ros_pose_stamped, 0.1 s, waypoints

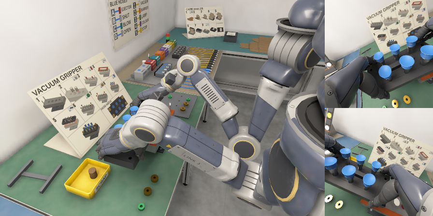R 469 -94 969, 2 33 -94, 100 6 4, 91, tips 15 -6 125, 21 100 126, 4 99 126, -12 99 122, -28 96 107. L 457 65 963, 2 -25 -97, -100 -7 -1, 91, tips 15 5 124, 21 -102 125, 4 -102 125, -13 -102 122, -28 -99 105. Base. Camera 194 401 1411, 32 -75 -57, -92 -40 0
right_pose: {position: {x: 0.4692, y: -0.0939, z: 0.9688}, orientation: {x: -0.672, y: -0.721, z: -0.129, w: 0.108}}
right_gripper: {position: 0.0911}
right_thumb: {thumb_x: 0.0150, thumb_y: -0.0063, thumb_z: 0.1246}
right_index: {index_x: 0.0209, index_y: 0.1005, index_z: 0.1259}
right_middle: {middle_x: 0.0040, middle_y: 0.0992, middle_z: 0.1263}
right_ring: {ring_x: -0.0122, ring_y: 0.0993, ring_z: 0.1220}
right_little: {little_x: -0.0280, little_y: 0.0960, little_z: 0.1066}
left_pose: {position: {x: 0.4575, y: 0.0648, z: 0.9626}, orientation: {x: 0.727, y: -0.676, z: 0.093, w: 0.083}}
left_gripper: {position: 0.0913}
left_thumb: {thumb_x: 0.0153, thumb_y: 0.0046, thumb_z: 0.1245}
left_index: {index_x: 0.0207, index_y: -0.1019, index_z: 0.1246}
left_middle: {middle_x: 0.0038, middle_y: -0.1015, middle_z: 0.1252}
left_ring: {ring_x: -0.0128, ring_y: -0.1017, ring_z: 0.1216}
left_little: {little_x: -0.0275, little_y: -0.0992, little_z: 0.1050}
base: {forward: 0.0000, left: 0.0000, turn_left: 0.000}

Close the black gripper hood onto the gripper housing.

right_pose: {position: {x: 0.4759, y: -0.1346, z: 0.9688}, orientation: {x: -0.672, y: -0.723, z: -0.124, w: 0.102}}
right_gripper: {position: 0.0767}
right_thumb: {thumb_x: 0.0126, thumb_y: 0.0437, thumb_z: 0.1226}
right_index: {index_x: 0.0199, index_y: 0.0715, index_z: 0.1288}
right_middle: {middle_x: 0.0047, middle_y: 0.0811, middle_z: 0.1261}
right_ring: {ring_x: -0.0115, ring_y: 0.0910, ring_z: 0.1226}
left_pose: {position: {x: 0.4642, y: 0.0241, z: 0.9626}, orientation: {x: 0.728, y: -0.673, z: 0.094, w: 0.086}}
left_gripper: {position: 0.0767}
left_thumb: {thumb_x: 0.0163, thumb_y: -0.0349, thumb_z: 0.1245}
left_index: {index_x: 0.0201, index_y: -0.0860, index_z: 0.1271}
left_middle: {middle_x: 0.0039, middle_y: -0.0857, middle_z: 0.1252}
left_ring: {ring_x: -0.0126, ring_y: -0.0918, ring_z: 0.1231}
left_little: {little_x: -0.0274, little_y: -0.0991, little_z: 0.1050}
base: {forward: 0.0000, left: -0.0003, turn_left: 0.000}
